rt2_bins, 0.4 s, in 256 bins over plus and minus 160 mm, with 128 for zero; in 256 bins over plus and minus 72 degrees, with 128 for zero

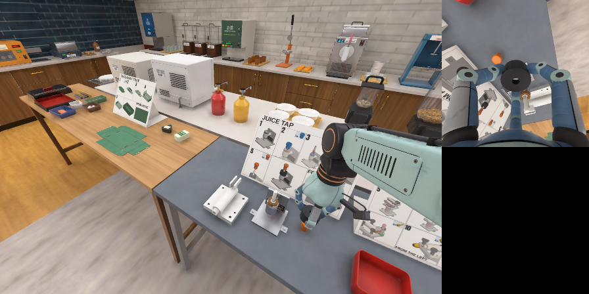R 434 296 164, 0 1 -100, -68 73 1, 42, tips 0 -29 146, 26 15 146, -23 15 146. Base. Camera 39 270 622, 58 56 -59, 69 -72 0

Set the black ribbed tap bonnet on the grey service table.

0 127 75 58 128 128 64 206 128 128 128 128 128 128 128 128 128 128 128 128
